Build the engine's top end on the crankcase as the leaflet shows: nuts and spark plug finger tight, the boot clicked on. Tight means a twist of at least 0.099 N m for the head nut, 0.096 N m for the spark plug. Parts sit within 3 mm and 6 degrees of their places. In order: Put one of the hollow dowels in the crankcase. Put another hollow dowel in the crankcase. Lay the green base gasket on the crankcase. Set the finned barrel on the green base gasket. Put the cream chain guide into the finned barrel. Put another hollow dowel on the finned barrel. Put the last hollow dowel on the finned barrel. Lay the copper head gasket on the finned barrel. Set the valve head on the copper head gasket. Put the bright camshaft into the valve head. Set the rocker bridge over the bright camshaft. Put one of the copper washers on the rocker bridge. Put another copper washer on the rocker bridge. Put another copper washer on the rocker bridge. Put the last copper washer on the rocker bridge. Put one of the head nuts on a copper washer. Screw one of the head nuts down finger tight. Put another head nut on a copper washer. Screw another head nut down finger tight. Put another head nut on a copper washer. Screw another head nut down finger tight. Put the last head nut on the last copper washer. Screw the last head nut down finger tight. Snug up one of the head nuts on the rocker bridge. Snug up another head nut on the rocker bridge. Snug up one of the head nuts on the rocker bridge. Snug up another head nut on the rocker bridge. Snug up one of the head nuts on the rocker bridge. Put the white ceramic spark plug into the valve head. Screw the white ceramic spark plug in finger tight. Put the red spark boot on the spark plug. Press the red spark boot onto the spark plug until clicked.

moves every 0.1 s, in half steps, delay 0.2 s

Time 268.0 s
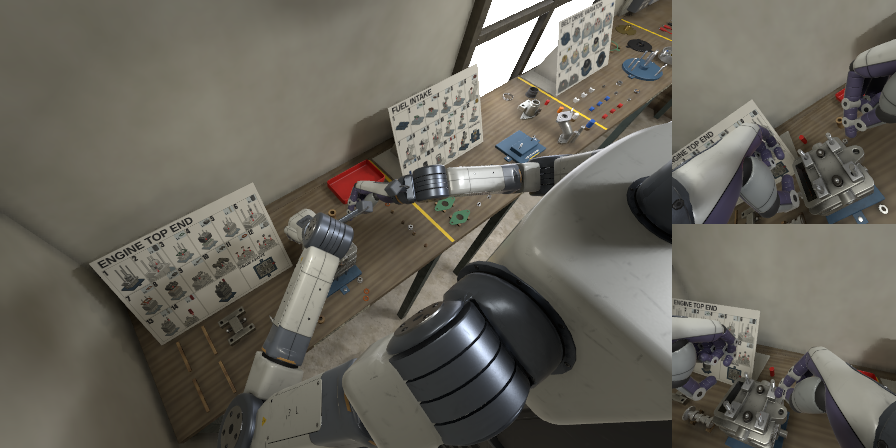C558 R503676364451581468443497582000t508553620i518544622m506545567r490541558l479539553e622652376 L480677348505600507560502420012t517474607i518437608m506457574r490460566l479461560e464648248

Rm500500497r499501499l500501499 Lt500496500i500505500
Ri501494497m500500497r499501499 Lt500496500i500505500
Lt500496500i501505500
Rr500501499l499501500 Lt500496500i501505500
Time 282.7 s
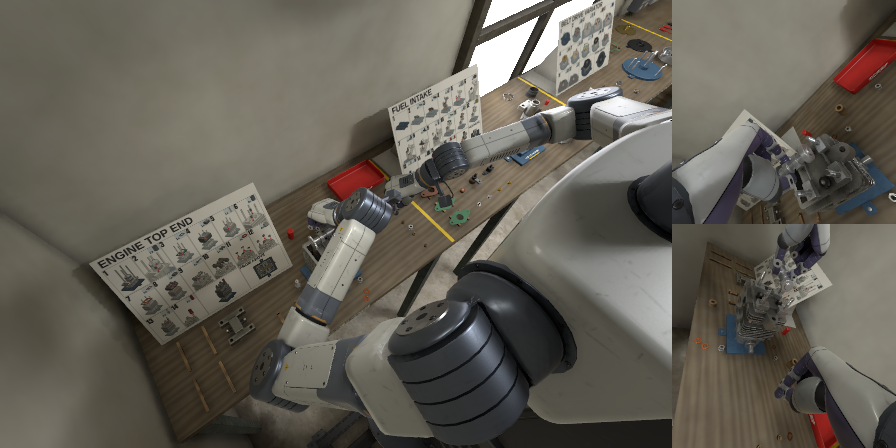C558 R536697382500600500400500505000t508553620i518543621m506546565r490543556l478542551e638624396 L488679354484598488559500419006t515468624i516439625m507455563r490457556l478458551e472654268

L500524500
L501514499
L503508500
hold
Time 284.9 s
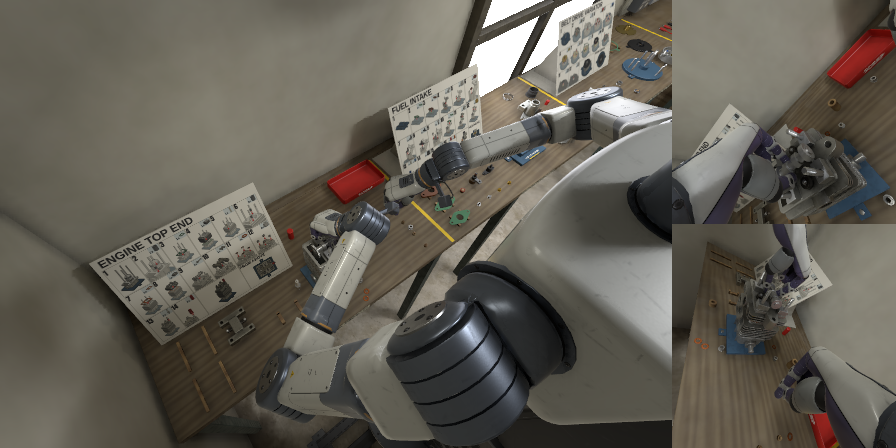C558 R536697381500600500400500505000t508553620i518543621m506546565r490543556l478542551e638624396 L489690354484598489559501419005t516468624i516439625m507455563r490457556l478458551e475656265

L499504499
hold
hold
hold
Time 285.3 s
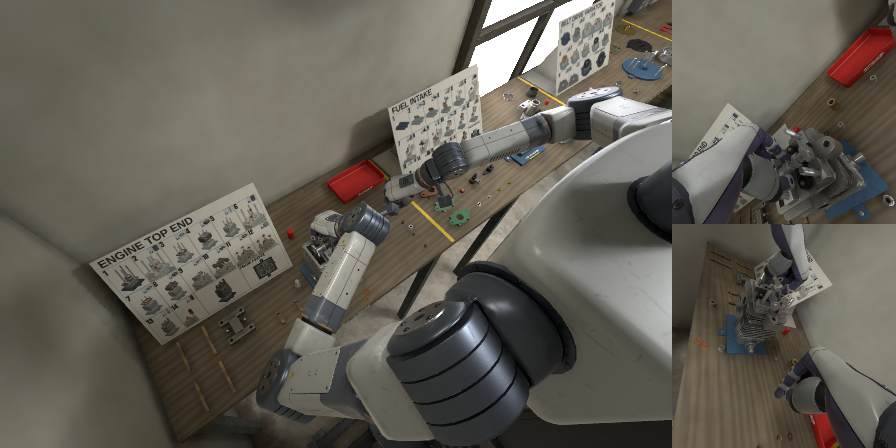C558 R536697381500600500400500505000t508553620i518543621m506546565r490543556l478542551e638624396 L489691354484598489559501419005t516468624i516439625m507455563r490457556l478458551e475657265

hold
L499500499
hold
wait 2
L499500499t501494498i501506498
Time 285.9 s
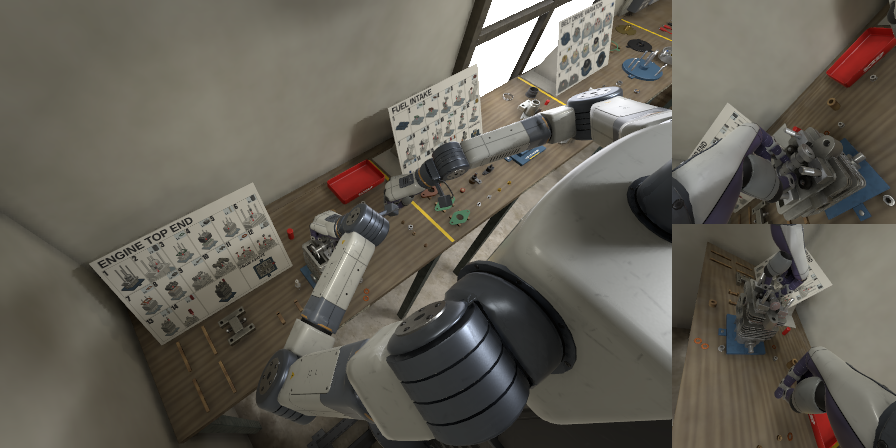C558 R536697381500600500400500505000t508553620i518543621m506546565r490543556l478542551e638624396 L489691354484598489559501419005t516468624i516439625m507455563r490457556l478458551e475657264

Lt499500500i500501500
Lt500502500i500498500
Lt500504500i500496500
hold
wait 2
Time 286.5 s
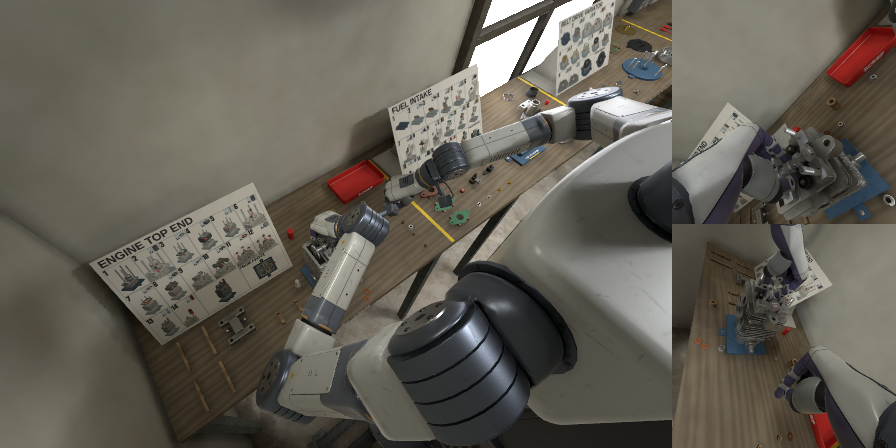C558 R536697381500600500400500505000t508553620i518543621m506546565r490543556l478542551e638624396 L489691353484598489559501419009t516470624i516437626m507455562r490457556l478458551e475657264

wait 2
L500500500
L501496499
L501488499
L501474499e493494510
L503460500i500499500m500501504r500502502l500501502e490492515
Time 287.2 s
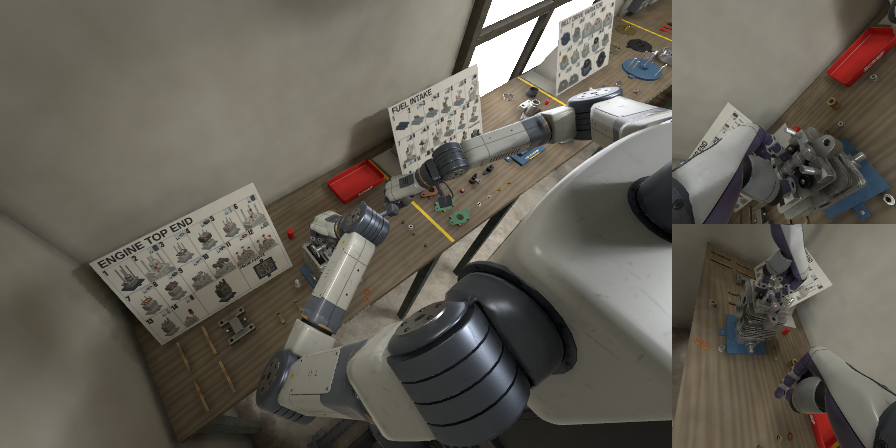C558 R536697381500600500400500505000t508553620i518543621m506546565r490543556l478542551e638624396 L489691353484598489559501419012t516472624i516435625m507455562r490457556l478458551e475657264

L499444499t499501500i499499500m500501506r500501504l501502503
L492432497i499499500m500500507r500502507l501502506
L473436484500500497500m500500506l500500504
L448460466503498494500m499500505r500500504l500500503
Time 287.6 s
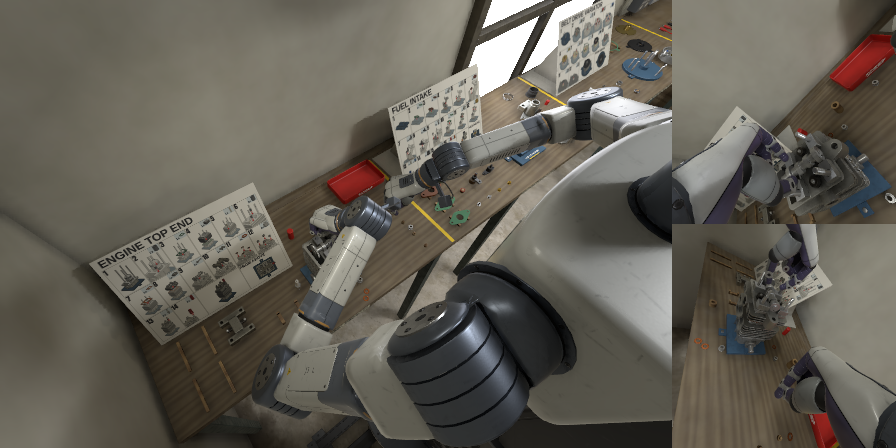C558 R536697381500600500400500505000t508553620i518543621m506546565r490543556l478542551e638624396 L489682353484598489559501419013t516473624i516434625m507456567r490458559l478460554e473655266

L444484462503498494500r500500502l500500502
L462496475m500500502r500500502
L487498493m500500502
Lr500500502l500500501
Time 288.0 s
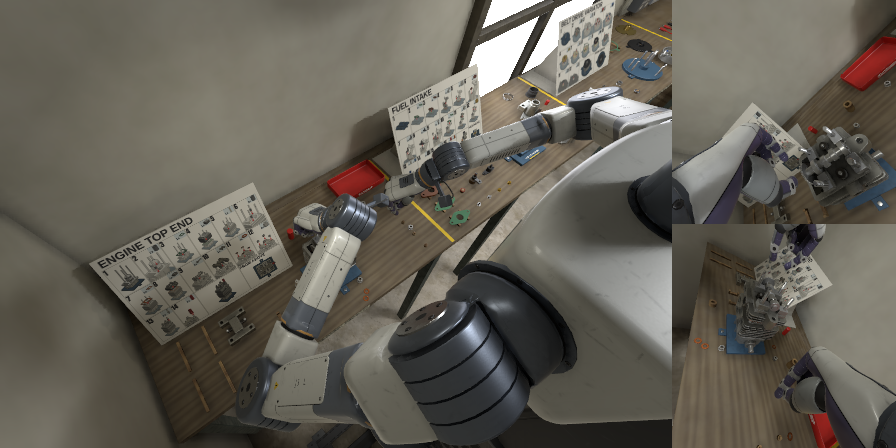C558 R536697382500600500400500505000t508553620i518543621m506546565r490543556l478542551e638624396 L482675348486599490559500420013t515473624i515433625m506457572r490459564l478460558e468652261

Lr500501501
Ll501501501
hold
L492500494t500512500i500488500
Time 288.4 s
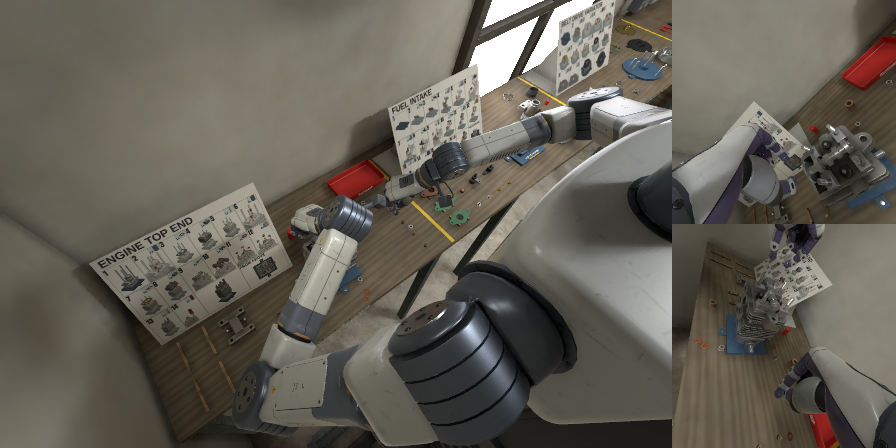C558 R536697382500600500400500505000t508553620i518543621m506546565r490543556l478542551e638624396 L480675348487599490559500420013t515473624i515433625m506457574r490460566l478460559e467651259

L483502488501500499500t500524500i500476500
L469502480503500497500t500531500i500471500
L457504472504500496500t500522500e473472446
L440504463503500494500t500512499i500489499
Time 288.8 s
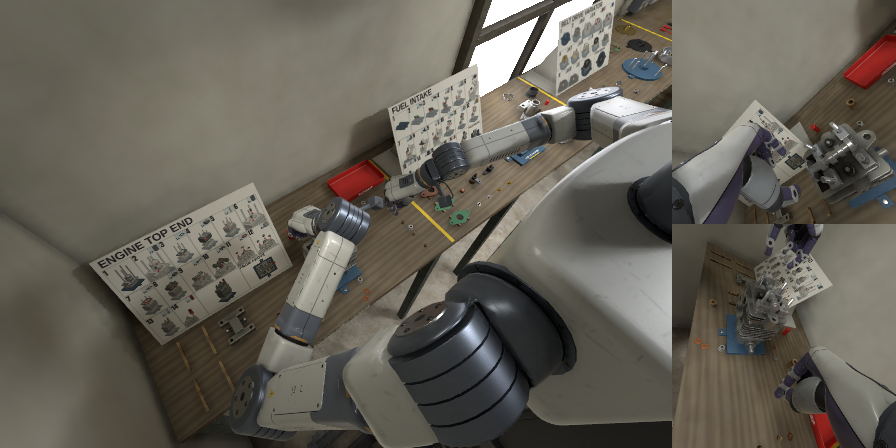C558 R536697381500600500400500505000t508553620i518543621m506546565r490543556l478542551e638624396 L479675346487599491559500420030t515484624i515422626m506457574r490460566l479461560e466651258

L425506453504500493500t500504500
L413504447506500492500
L409506443506500492500
L408508441506500492500
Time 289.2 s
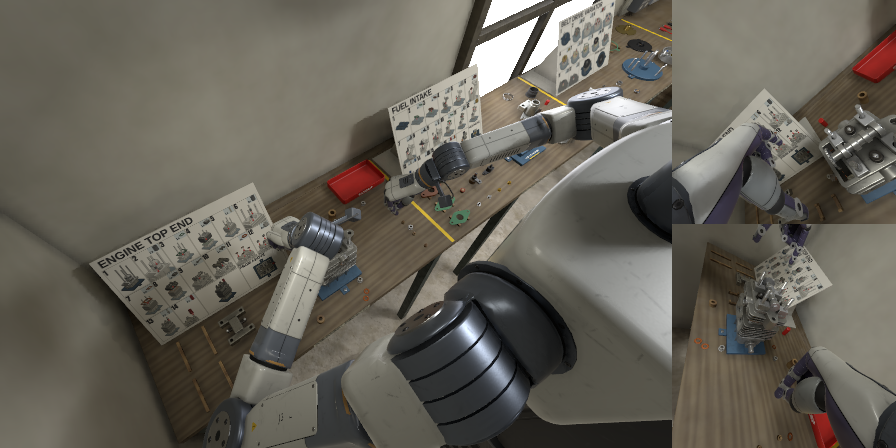C558 R536697381500600500400500505000t508553620i518543621m506546565r490543556l478542551e638624396 L466676339491599493559500420064t515507624i515400625m506457574r490460566l479461560e461644246

L409512443506500492500
L414522444506498494500e479414429
L418538446506498494500
L426556449504500496500
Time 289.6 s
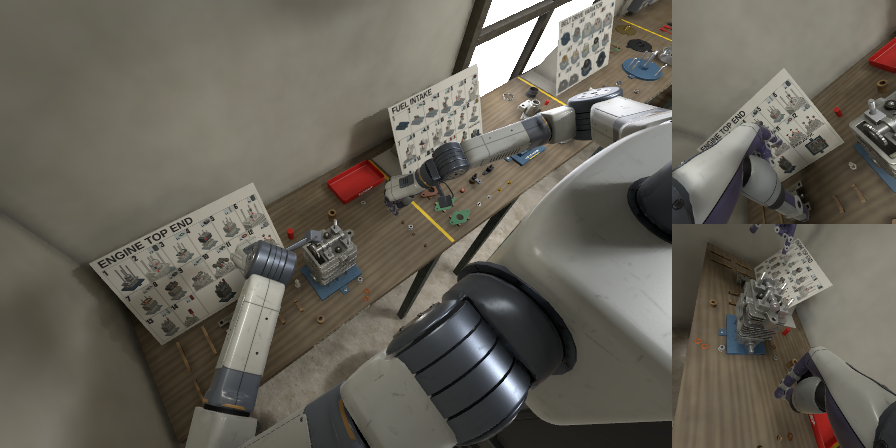C558 R536697381500600500400500505000t508553620i518543621m506546565r490543556l478542551e638624396 L451678329496600497559500419064t515507625i515400625m506457574r490460566l479461560e455629228

L436572459503500494500
L447584468
L457594475
L464600479
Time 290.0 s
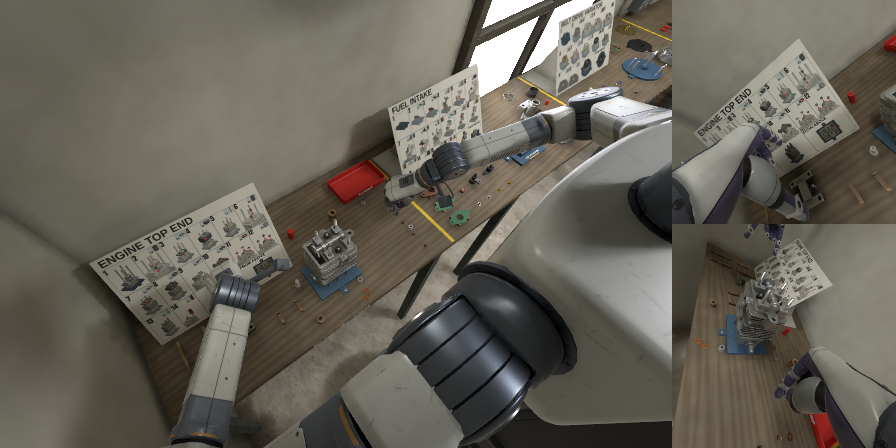C558 R536697381500600500400500505000t508553620i518543621m506546565r490543556l478542551e638624396 L436689319500600500560500420064t515507625i515400625m506457574r490460566l479461560e454618219

L465600481
L468592481
L472582482
L476566487
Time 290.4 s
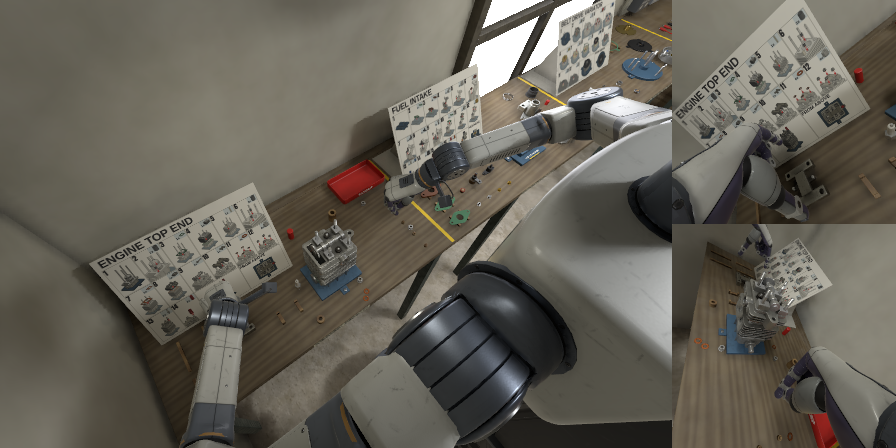C558 R536697381500600500400500505000t508553620i518543621m506546565r490543556l478542551e638624396 L428708315500600499560499420064t515507625i515400625m506457574r490460566l479461560e457625220

L482556490
L487540493
L492526494
L494514497
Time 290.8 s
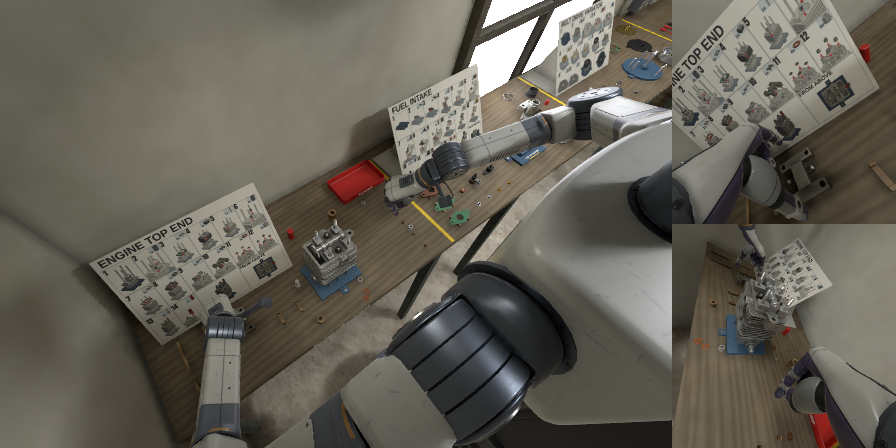C558 R536697381500600500400500505000t508553620i518543621m506546565r490543556l478542551e638624396 L424720312500600500560500420064t515507625i515400625m506457574r490460566l479461560e459631223

L499506499
hold
hold
hold
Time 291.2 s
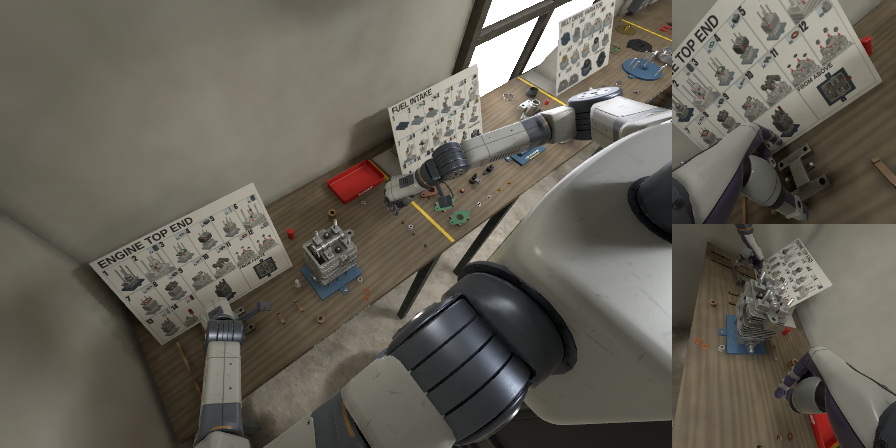C558 R536697381500600500400500505000t508553620i518543621m506546565r490543556l478542551e638624396 L423723312500600500560500420064t515507625i515400625m506457574r490460566l479461560e460633224

hold
Lt500501499i502498500m500499511
Lt500503499i506496500m499487534
Lt500505499i507495499m499456547
Li506497499m501443537
Lt500502499m501452515
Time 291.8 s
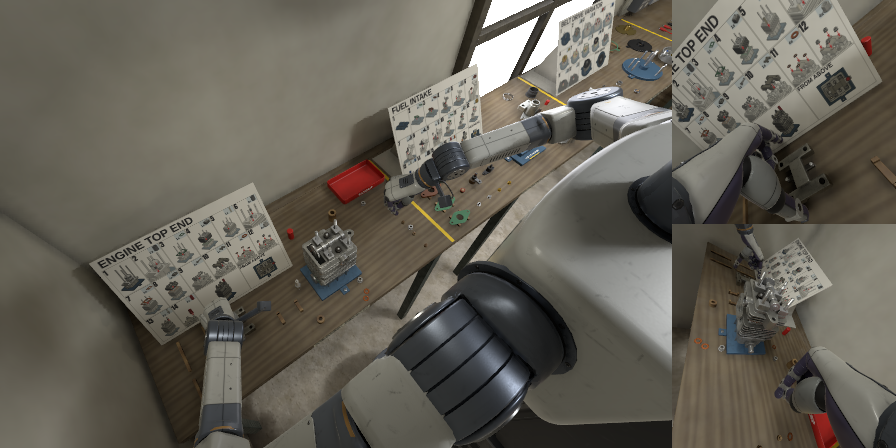C558 R536697381500600500400500505000t508553620i518543621m506546565r490543556l478542551e638624396 L424723312500600500560500420070t515509624i519397625m505451599r490460566l479461560e460633224

Lm501475501
Lm500491499
Lt500501500
hold
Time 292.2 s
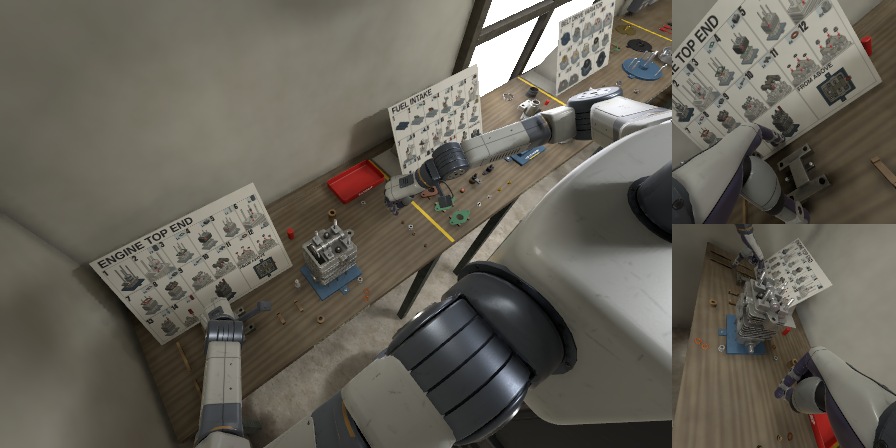C558 R536697381500600500400500505000t508553620i518543621m506546565r490543556l478542551e638624396 L424723312500600500560500420096t515511623i523398626m506397625r490460566l479461560e460633224

hold
hold
L500504500t500495501i501502500m500505500
L501508501i501502500
L500516503t500494501m500505500
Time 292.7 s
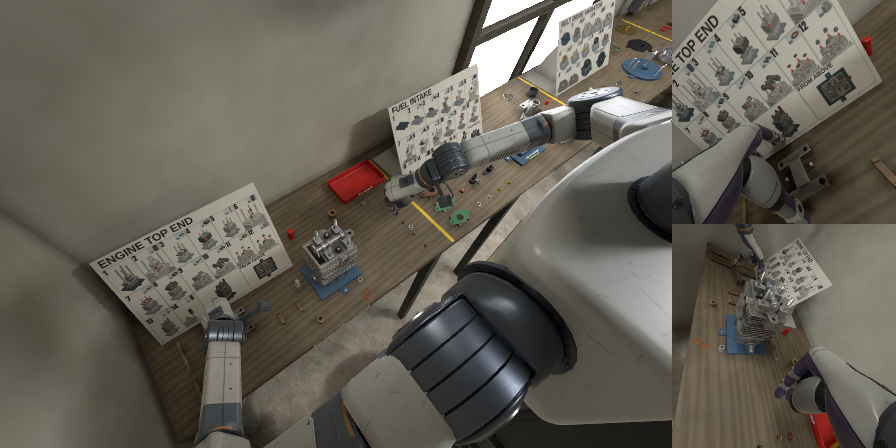C558 R536697381500600500400500505000t508553620i518543621m506546565r490543556l478542551e638624396 L424723312500600500560500420096t515513623i523398626m506394625r490460566l479461560e460633224

L500520503t500494502i500496499m500501501
L500526503t500490502i500497499m500503501r500499498l500500498
L500528503t500499500i500494498m500501500r500499500l500499500
L500528503t500496500i500497499m500503500r500500499l500500499
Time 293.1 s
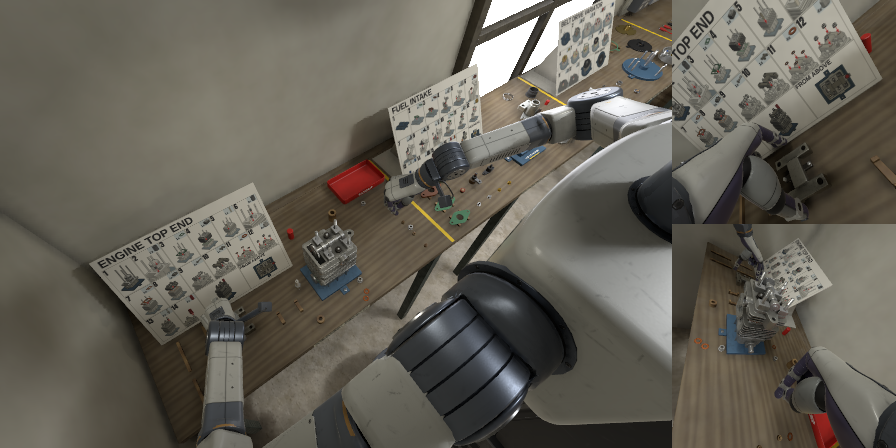C558 R536697381500600500400500505000t508553620i518543621m506546565r490543556l478542551e638624396 L423726312500600500560500420089t515506625i524404627m506399625r490460566l479461560e461635226

L500526500501500499500t500493501i500498500m500505500r500500497l500499498
L500522500t500489501i500501500m500506500r500500497
L500516500t500507499i500498499m500498500r500500502l500500502
L499510501t500511498r500500502l500500502
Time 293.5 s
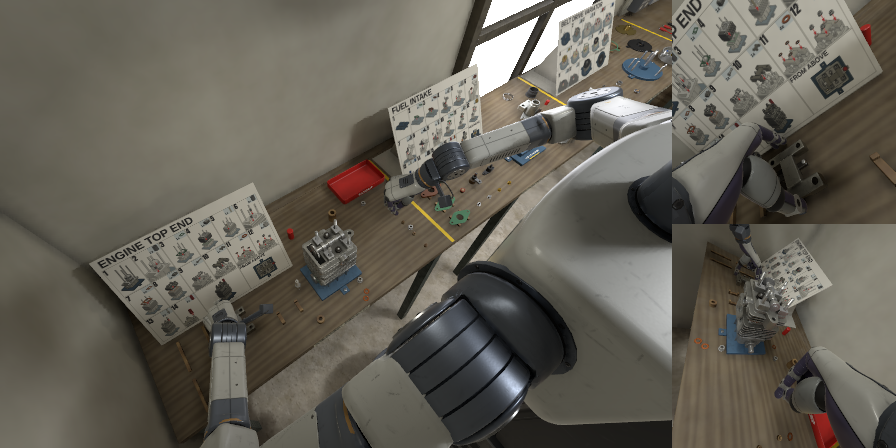C558 R536697381500600500400500505000t508553620i518543621m506546565r490543556l478542551e638624396 L424731313500600500560500420082t515499626i523402627m506402626r490460564l479461558e462638228

L499508501t500512498r500500502
L497504500t500504499r500500501l500501501
Lt500499500
Lt500498500
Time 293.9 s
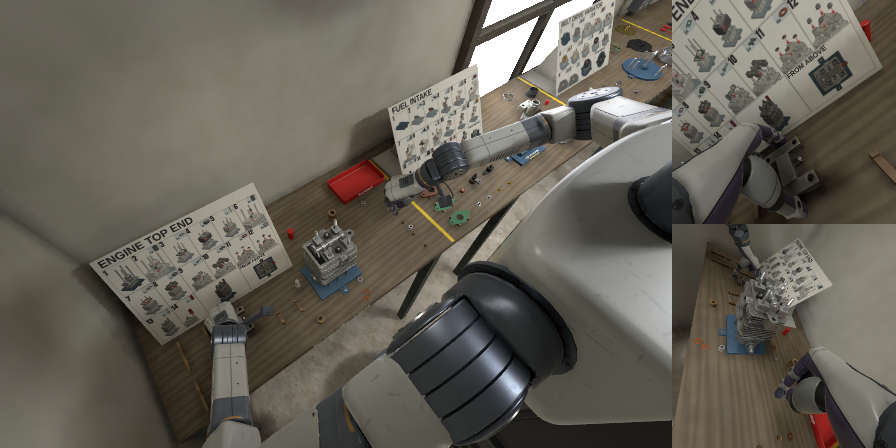C558 R536697381500600500400500505000t508553620i518543621m506546565r490543556l478542551e638624396 L423733313500600500560500420091t515506625i523401626m506401626r490460565l478460559e463639229

hold
hold
L500502500
hold
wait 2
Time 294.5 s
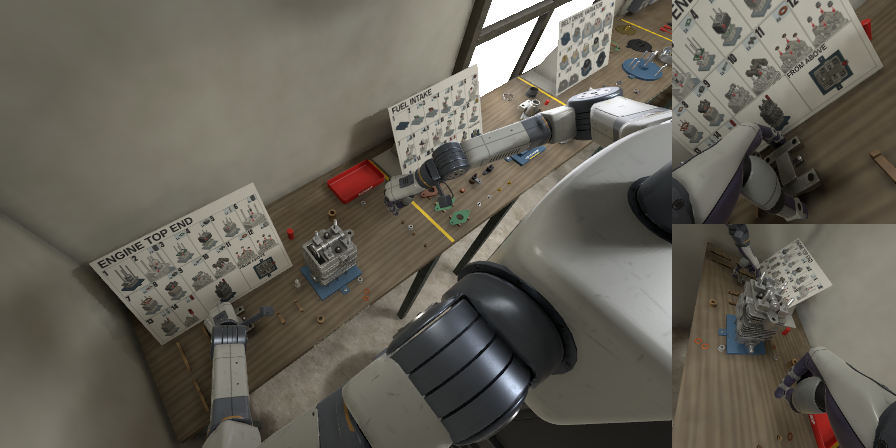C558 R536697381500600500400500505000t508553620i518543621m506546565r490543556l478542551e638624396 L423733312500600500560500420090t515506624i523400626m506401626r490460566l478461560e463639229

Lt500494500i500504499m500504499
hold
Lt500495500i500503500m500504500
Lt500495500i500506500m500505500
Lt500495500m500505500
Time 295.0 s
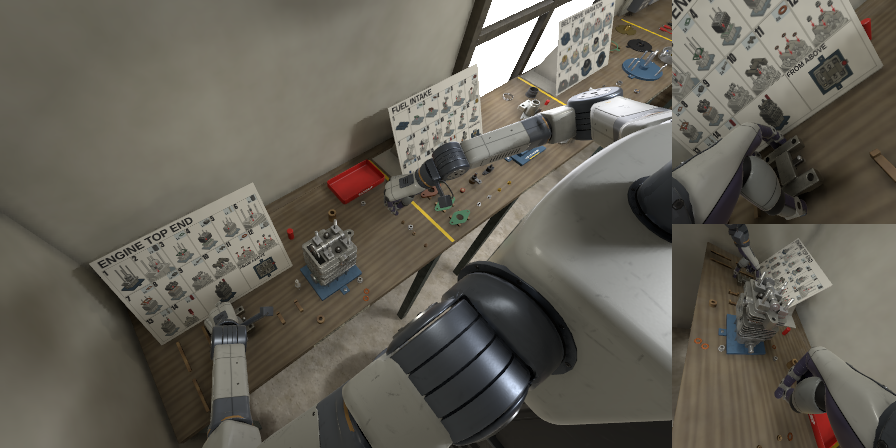C558 R536697381500600500400500505000t508553620i518543621m506546565r490543556l478542551e638624396 L423734313500600500560500420082t515501624i523404625m506404625r490460566l478461560e463639229

Lt500495500m500505500
Li500501500m500502500
Lt500486501i500506501m500505500r500500498l501499498
Lt501477500i500510501m500510500r500500497
Lt501475499i499512501m500511499l501500497
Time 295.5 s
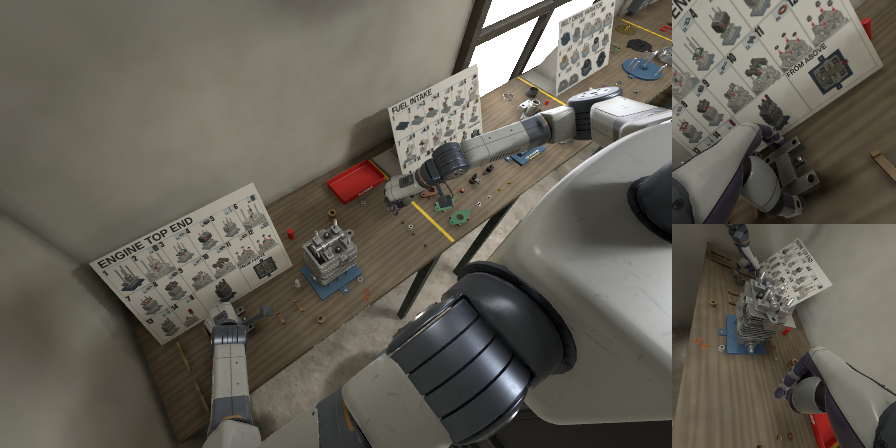C558 R536697381500600500400500505000t508553620i518543621m506546565r490543556l478542551e638624396 L423734313500600500560500420075t515498624i523408625m506408625r490460566l478461560e463639229

Li499513500m500512499r500500497l501500497
Lr500500497
Lr500500497l500500498
L500498500t501476498r500500497l500500498
L500494500
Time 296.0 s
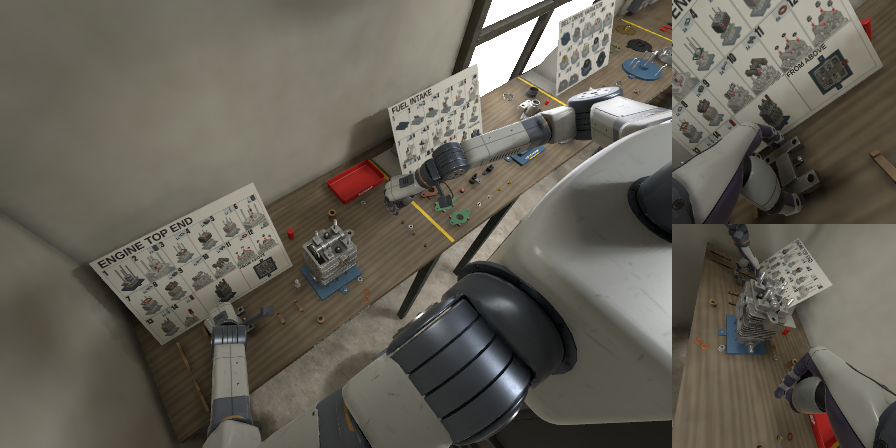C558 R536697381500600500400500505000t508553620i518543621m506546565r490543556l478542551e638624396 L423734313501600500560500420073t515496625i523409625m506408625r490460562l479461556e463639229

L500488500r500499497l500499498
L499482499
L501480499
L501480499r500499499l500499498
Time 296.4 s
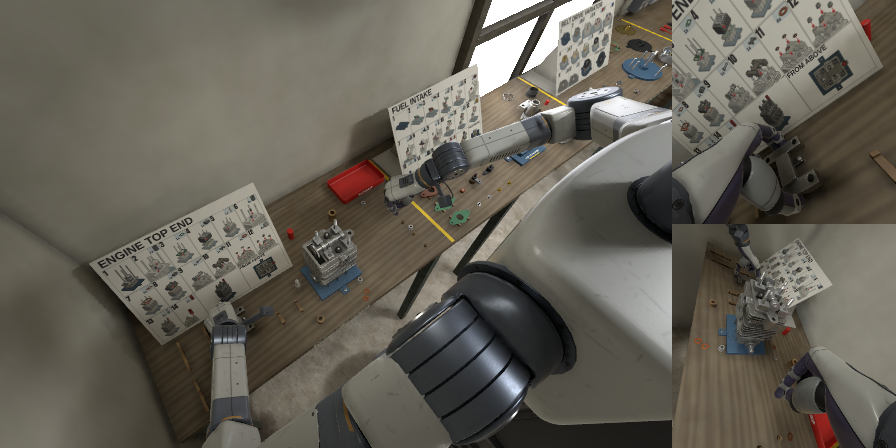C558 R536697381500600500400500505000t508553620i518543621m506546565r490543556l478542551e638624396 L423733313501600500560500420073t515496625i523409625m506408625r490460559l479461554e463639229

L501482499
L501486499
L503492500r499499499l500499500
L501496499
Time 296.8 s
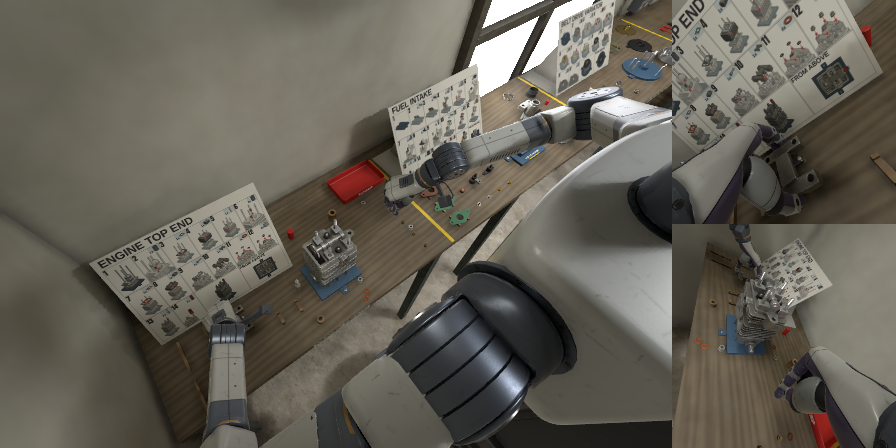C558 R536697381500600500400500505000t508553620i518543621m506546565r490543556l478542551e638624396 L423730312500600500560500420073t515496624i523409625m506408625r490459557l478459552e462637227

hold
hold
hold
L503490500500504500500
L504482502500508500500
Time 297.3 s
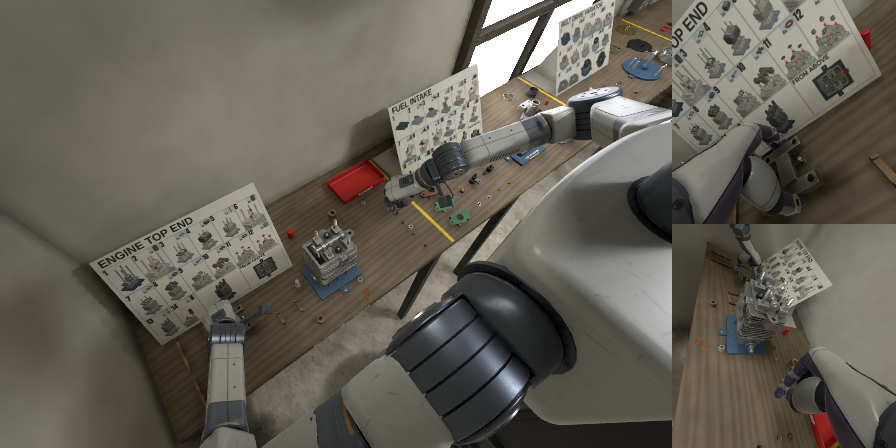C558 R536697381500600500400500505000t508553620i518543621m506546565r490543556l478542551e638624396 L424728312500600500560500420073t515496624i523409625m506408625r489458556l478458551e462636226

L508470503501512501500
L513464505500516500500
L513452505500520500500
L511444506500524500500
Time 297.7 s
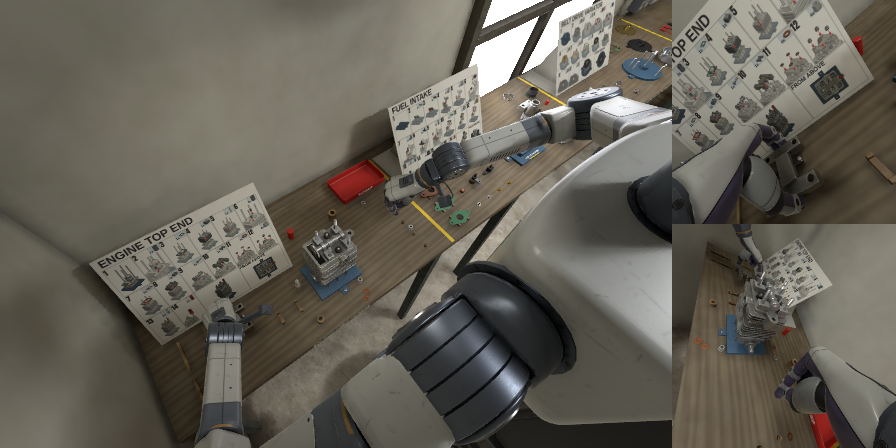C558 R536697381500600500400500505000t508553620i518543621m506546565r490543556l478542551e638624396 L425725312500600501555500417073t515496624i523409625m506408625r489458556l478458551e460634225

L515432507500530500500
L521422508500534500500
L527414508500536500500
L528412506500536500500
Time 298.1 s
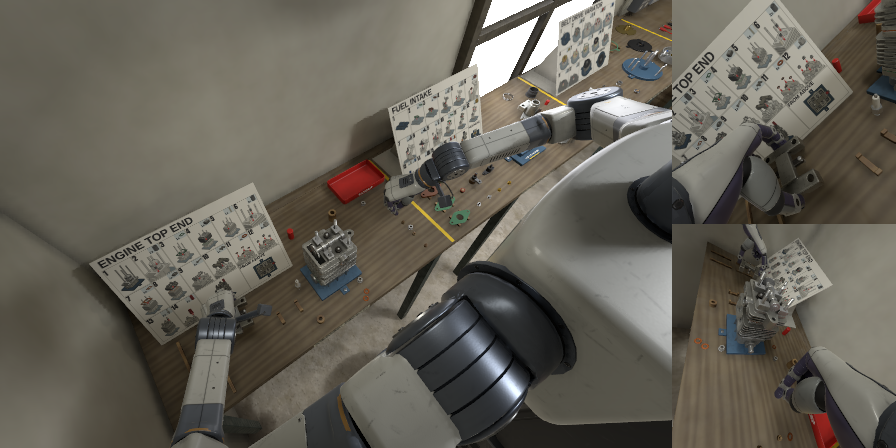C558 R536697381500600500400500505000t508553620i518543621m506546565r490543556l478542551e638624396 L427714314500600500540500408073t515496624i523409625m506408625r489458556l478458551e454624223

L528412506501536499500
L527414505501538499500
L528418509501538499500
L532422513500538500500
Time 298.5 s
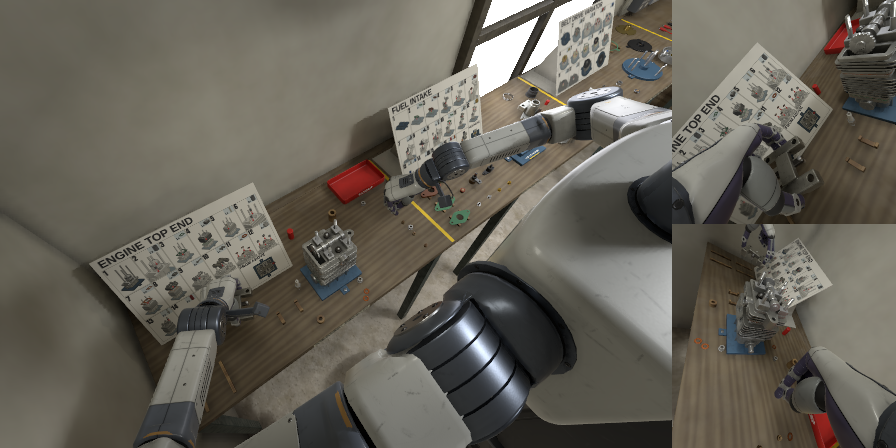C558 R536697381500600500400500505000t508553620i518543621m506546565r490543556l478542551e638624396 L432699315499600501520501402073t515496624i523409625m506408625r489458556l478458551e448609221

L536430521500538500500
L542436524499538499500
L546444525499538499500
L552452528500538500500
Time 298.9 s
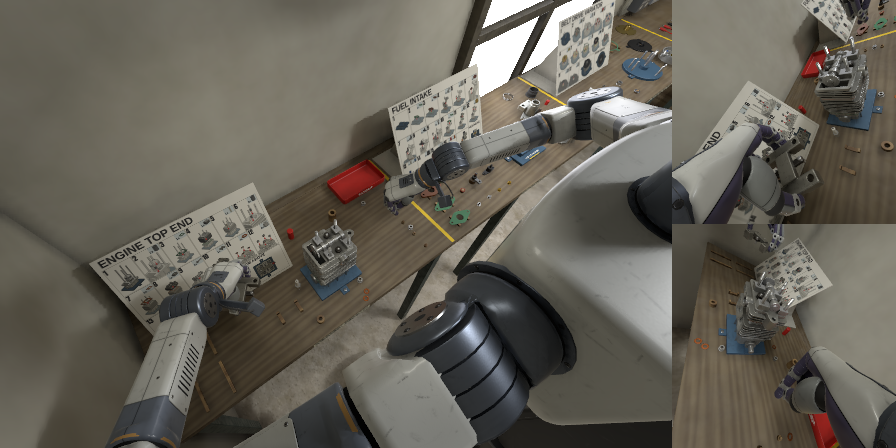C558 R536697381500600500400500505000t508553620i518543621m506546565r490543556l478542551e638624396 L439683318499600501492501400072t515496624i523409625m506408625r489458556l478458551e447600220

L554462534501538499500
L560468540501536499500
L564476547500536500500
L568484548500536500500
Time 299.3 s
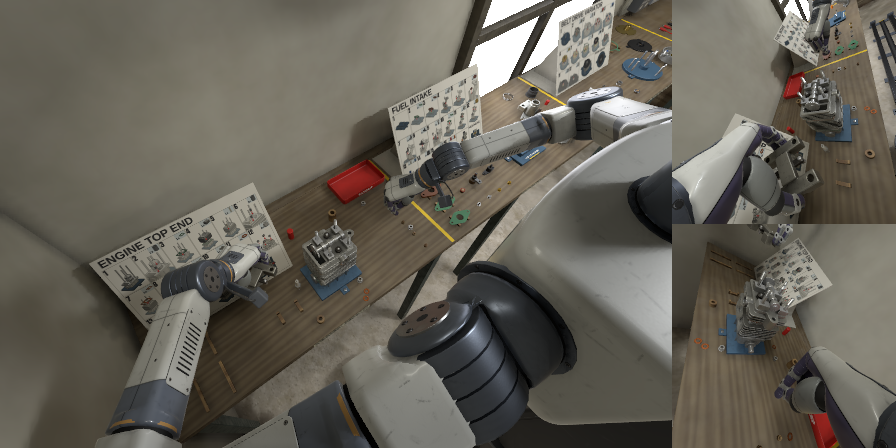C558 R536697381500600500400500505000t508553620i518543621m506546565r490543556l478542551e638624396 L449675323500600501468501405072t515496624i523409625m506408625r489458556l478458551e446601222

L571492551500536500500e492548558
L571498551500534500500
L572500553500534500500
L577502554500534500500
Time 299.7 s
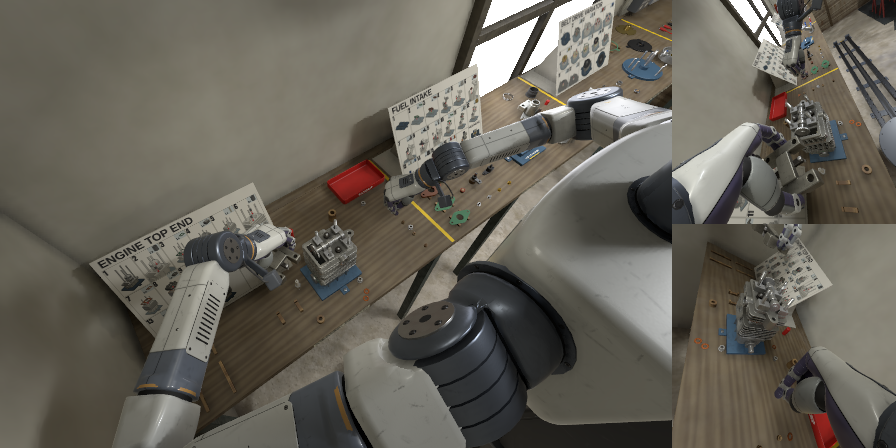C558 R536697381500600500400500505000t508553620i518543621m506546565r490543556l478542551e638624396 L462672332500600501446501416072t515496624i523409625m506408625r489458556l478458551e445610231

L577502554500532500500
L572502555500532500500t502476499r500499499
L565502551500528500500
L563506545501524499500
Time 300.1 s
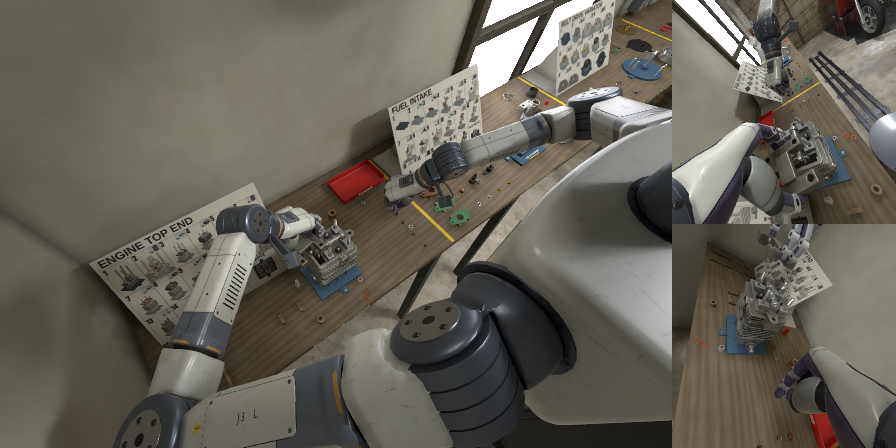C558 R536697381500600500400500505000t508553620i518543621m506546565r490543556l478542551e638624396 L474672341500600501431501428072t515496624i523409625m506408625r489458556l478458551e444620245

L554508537501518499500
L546510531
L533508523500504500500
L525508518
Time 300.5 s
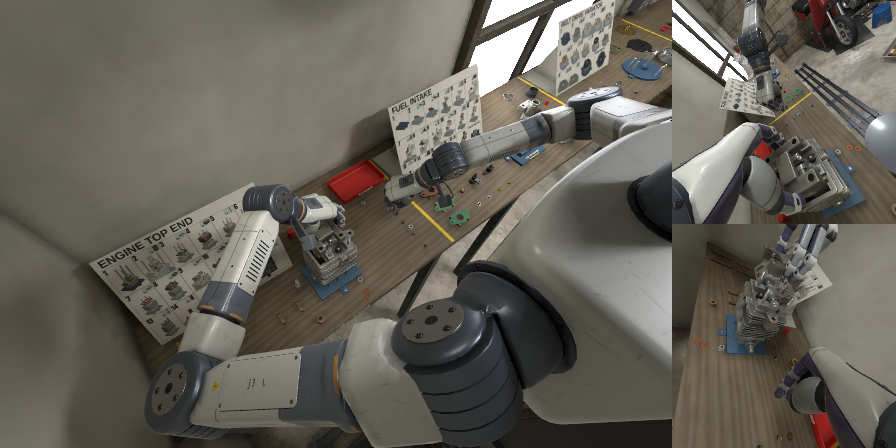C558 R536697382500600500400500505000t508553620i518543621m506546565r490543556l478542551e638624396 L487674351501600501419501441073t516496625i523409625m506408625r490457556l478458551e446627258

L514506512
L508504509
hold
hold
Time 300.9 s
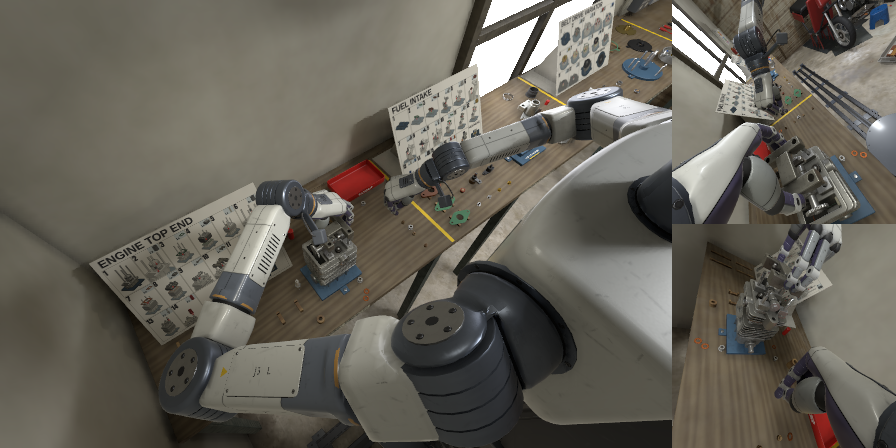C558 R536697381500600500400500505000t508553620i518543621m506546565r490543556l478542551e638624396 L491675354500600501419501442073t516496625i523409625m506408625r490457556l478458551e448630264

L500498500
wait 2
L500500503
L500500503499502501500
L500502503
L499504501
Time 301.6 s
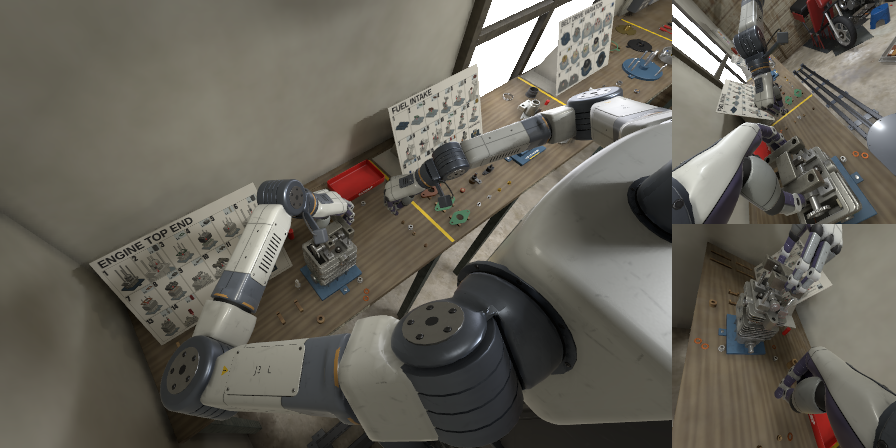C558 R536697381500600500400500505000t508553620i518543621m506546565r490543556l478542551e638624396 L492676355501600501419501441073t516496625i523409625m506409625r490457556l478458551e448630264

L499504501501500501500
L500504500
hold
L500502500
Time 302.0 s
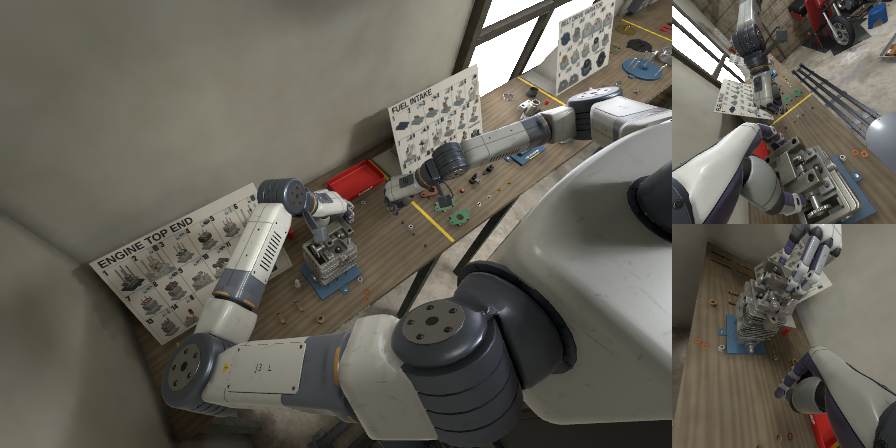C558 R536697381500600500400500505000t508553620i518543621m506546565r490543556l478542551e638624396 L491676355500600501418500442073t516496625i523409625m506409625r490457556l478458551e449630265

hold
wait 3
L500502500t500476498
L500504500
L500506500
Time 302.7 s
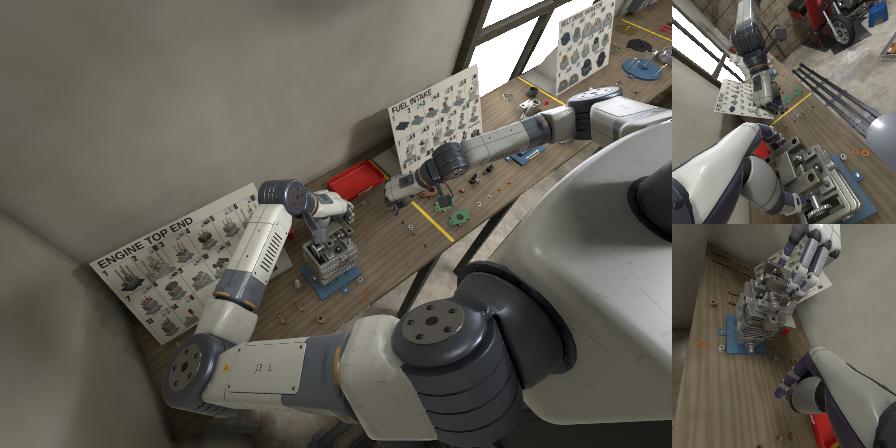C558 R536697381500600500400500505000t508553620i518543621m506546565r490543556l478542551e638624396 L491677355499600501418500442073t516496625i523409625m506408625r490457556l478458551e449630265

L500506500
L500508500
L500510500
L500508500
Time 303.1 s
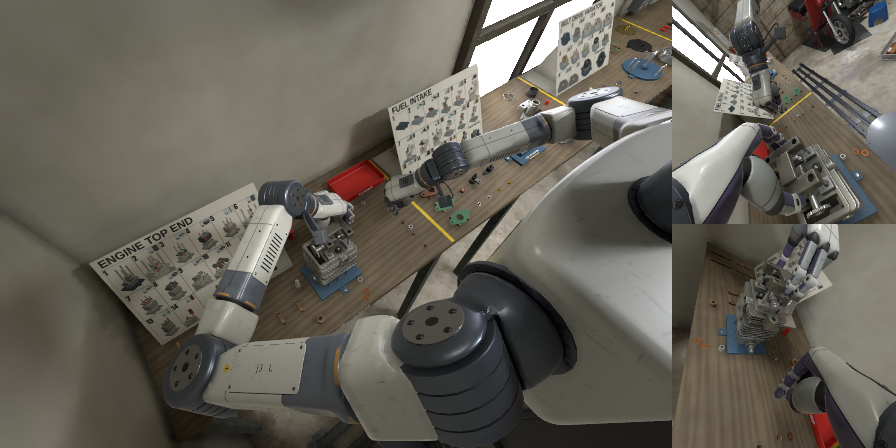C558 R536697381500600500400500505000t508553620i518543621m506546565r490543556l478542551e638624396 L491678355499600501418500442072t515496624i523409625m506409625r490457556l478458551e449631265

L500506500
L500504500
hold
hold
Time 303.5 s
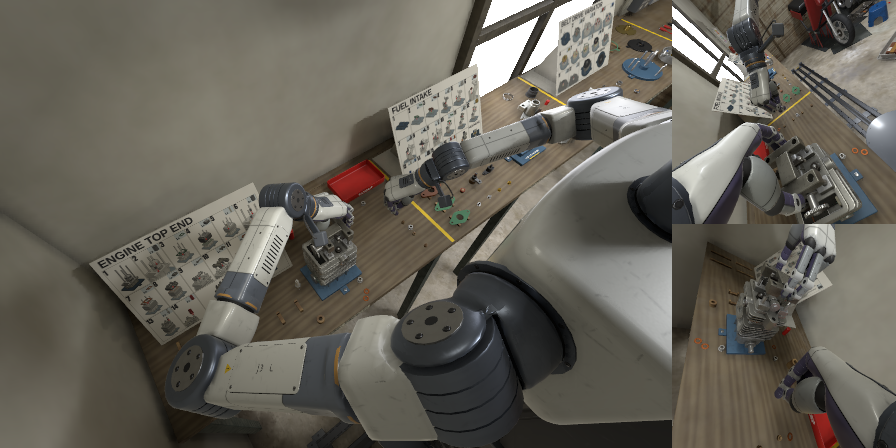C558 R536697381500600500400500505000t508553620i518543621m506546565r490543556l478542551e638624396 L491679355499600501418500442072t515496624i523409625m506408625r490457556l478458551e449631265

hold
L500500500
L500504500
L500508500
L500510500
L500512500
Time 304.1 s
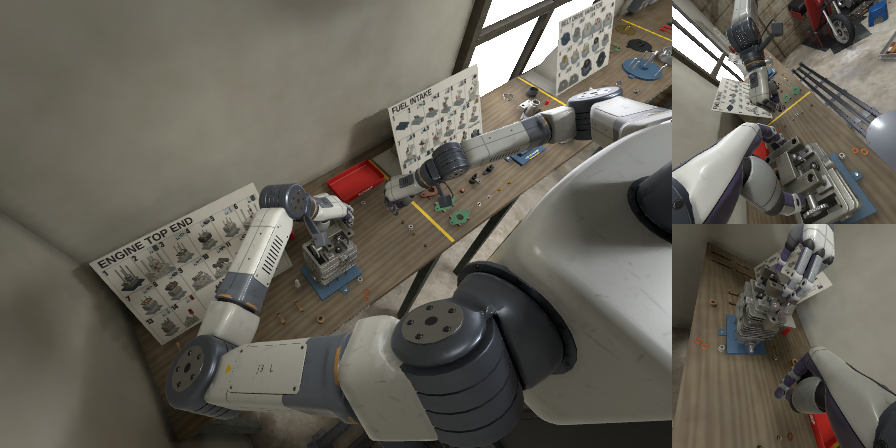C558 R536697381500600500400500505000t508553620i518543621m506546565r490543556l478542551e638624396 L491680355499600501418500442072t515496624i523409625m506408625r490457556l478458551e449631265

L499512499
L500512497
L501512499
L501512499
